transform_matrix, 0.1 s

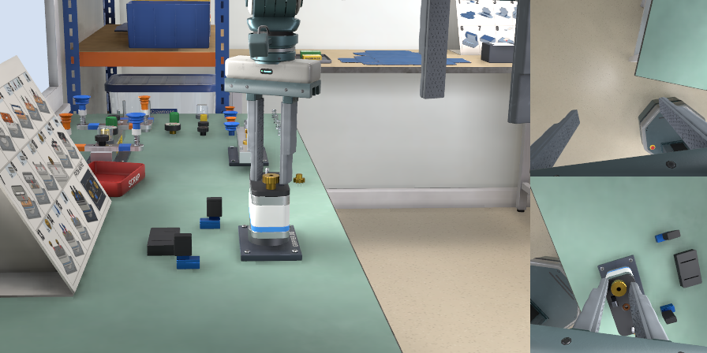R 637 -36 127, 0 0 -100, 70 -71 0, 34. L 622 403 307, 0 0 -100, 0 -100 0, 128. Base. Camera 1125 1062 439, -39 -89 -26, -92 40 1
right matrix: 0.712 0.702 0.002 0.637 0.702 -0.712 -0.001 -0.036 0.001 0.002 -1.000 0.127; gripper: 0.034
left matrix: 1.000 0.001 -0.003 0.622 0.001 -1.000 -0.002 0.403 -0.003 0.002 -1.000 0.307; gripper: 0.128
base: 0.000 0.000 0.000

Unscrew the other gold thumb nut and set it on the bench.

right matrix: 0.928 0.372 0.001 0.637 0.372 -0.928 -0.003 -0.036 0.000 0.003 -1.000 0.127
left matrix: 1.000 0.001 -0.001 0.622 0.001 -1.000 -0.001 0.403 -0.001 0.001 -1.000 0.307
